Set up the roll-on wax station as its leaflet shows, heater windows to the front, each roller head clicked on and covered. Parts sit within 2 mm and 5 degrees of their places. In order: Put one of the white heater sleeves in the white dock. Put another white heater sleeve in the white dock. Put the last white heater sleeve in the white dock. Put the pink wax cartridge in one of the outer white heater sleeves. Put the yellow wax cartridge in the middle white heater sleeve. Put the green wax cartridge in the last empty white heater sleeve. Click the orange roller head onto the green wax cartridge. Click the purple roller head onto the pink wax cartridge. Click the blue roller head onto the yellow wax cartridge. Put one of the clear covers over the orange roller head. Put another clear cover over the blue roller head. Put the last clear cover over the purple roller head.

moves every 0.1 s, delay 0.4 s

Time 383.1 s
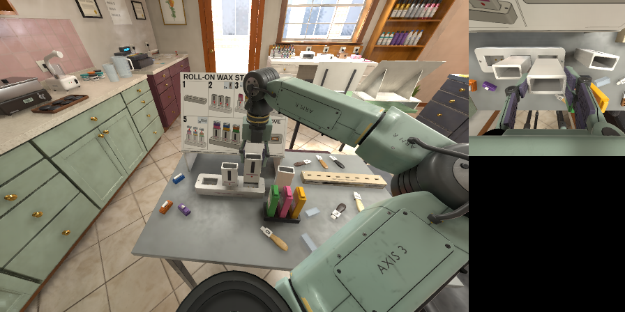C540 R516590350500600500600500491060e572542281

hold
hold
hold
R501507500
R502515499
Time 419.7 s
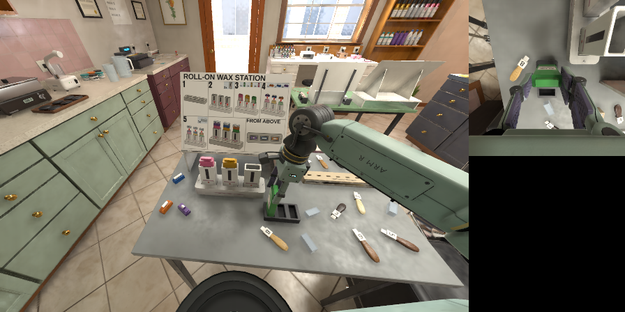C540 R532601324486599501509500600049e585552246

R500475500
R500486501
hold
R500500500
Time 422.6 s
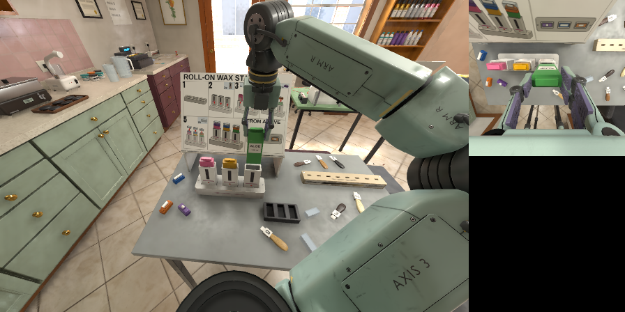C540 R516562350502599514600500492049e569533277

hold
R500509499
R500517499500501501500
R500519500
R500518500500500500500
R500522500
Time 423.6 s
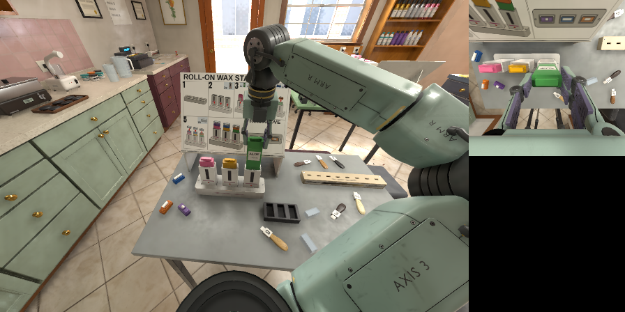C540 R516571350501599514600500491049e571536276

R500528499
R500519499
R500513500
R500507500
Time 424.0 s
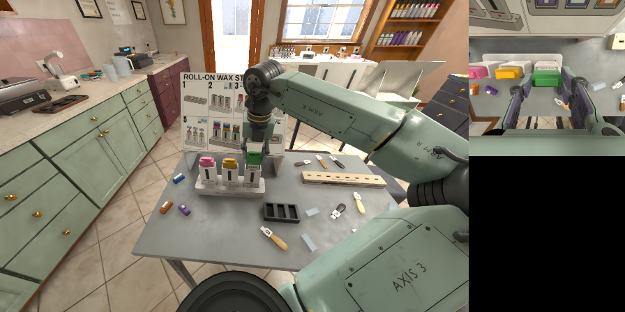C540 R516587350501599514600500491049e575542276

hold
hold
R500503500500500500515
R500503499500500500511
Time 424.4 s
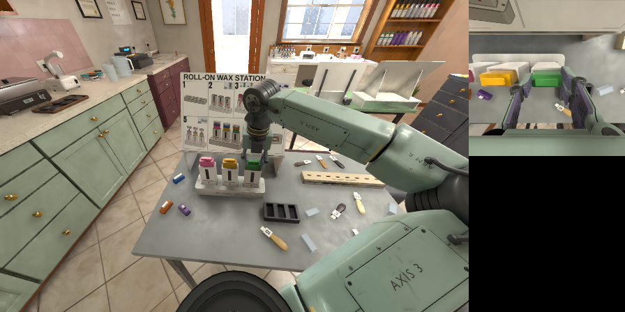C540 R516594350501599514600500491049e576546276

hold
hold
R500499500
hold
hold
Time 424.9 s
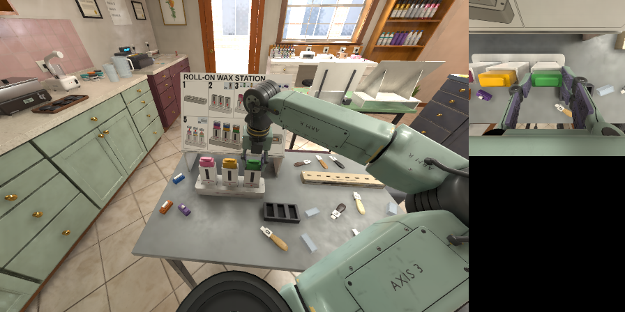C540 R516595350501599514600500491054e577546276

hold
R499489500
R499479500
R499475500
R498478499499500500508
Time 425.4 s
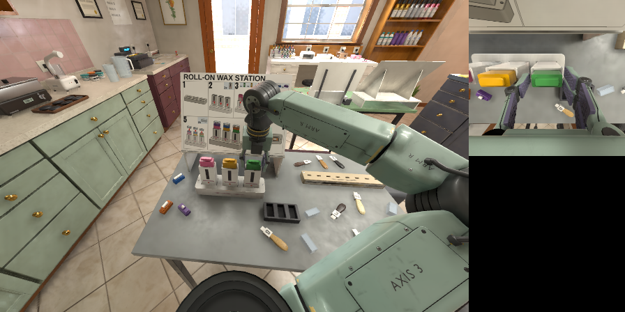C540 R516595350501599514600500491061e577546276

R488484495499498500500
R476490490500496500500e496504513
R465495485499489500500e496513523
R457498481498482500500e492510526
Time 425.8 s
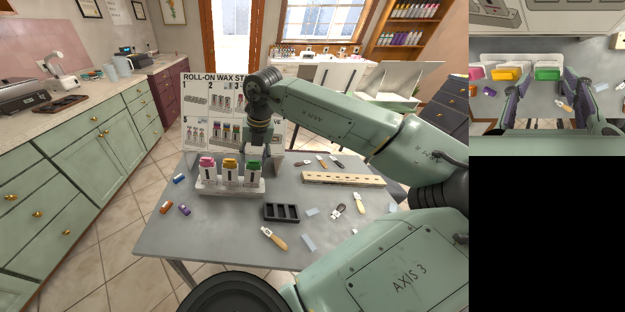C540 R516586350501599514600500491061e575543276

R453502479497479500500e487501525
R451506478497478500500e483499526
R452512482497478499500e481501530
R453519486497478499500
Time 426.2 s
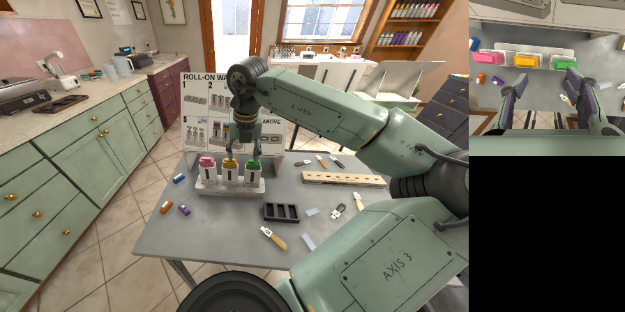C540 R504582345500599513600500503069e573544281

R453523490498478500500
R452525492498477500500
R455525494498478499500
R454526495498478499500
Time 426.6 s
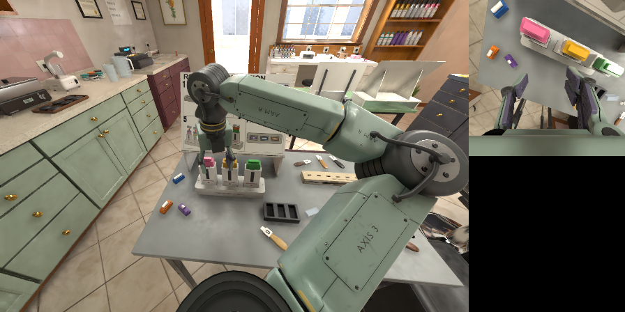C540 R483586336498600508593499536069e566544293

R455525495498479499500
R455525495498478499500
R459523495499480499500
R463521496499482499500
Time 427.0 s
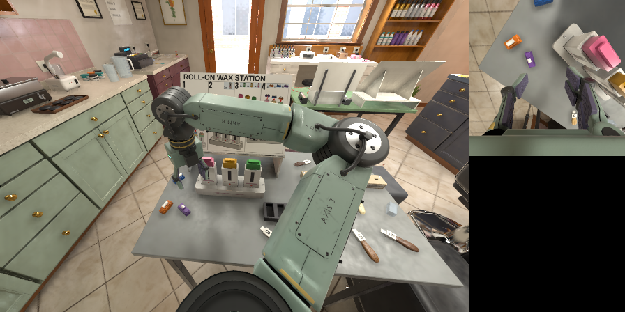C540 R462597333498600504576499565069e553547309

R471518498500486500500
R478515499500489500500
R487510500500494500500
R494508500500497500500
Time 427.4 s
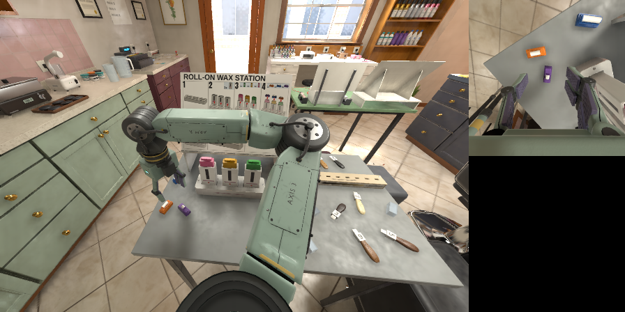C540 R444608330500600501553500585069e536551322

R498504500
hold
hold
hold
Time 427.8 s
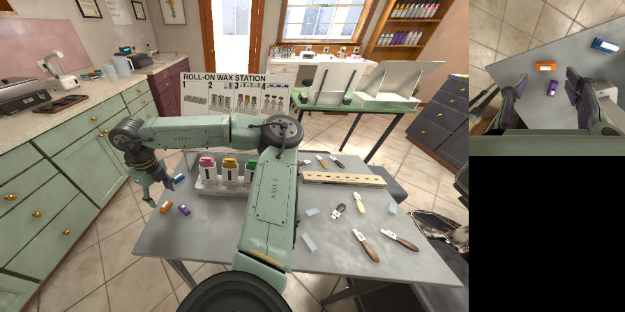C540 R435613330500600500540500592069e526554327

R499511500
R498523499
R498528499500499500500e499517505
R499527499
R499522499
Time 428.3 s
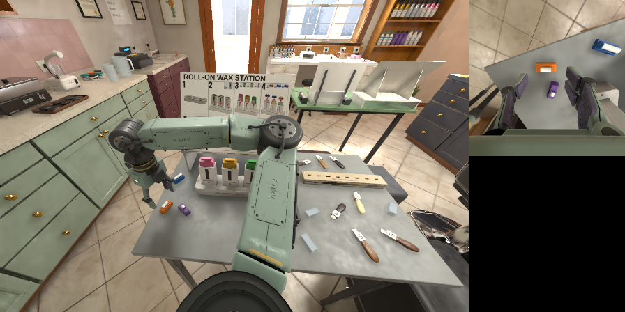C540 R435614330500600500540500592069e525555327

R499515500
R500508501
hold
hold
